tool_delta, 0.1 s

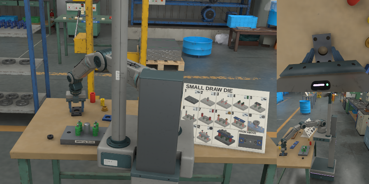R -340 793 1680, -3 99 17, 99 0 16, 59. Base. Camera 809, 1 37 93, 100 -3 0

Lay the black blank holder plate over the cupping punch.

R503500483500500500490 B500500500
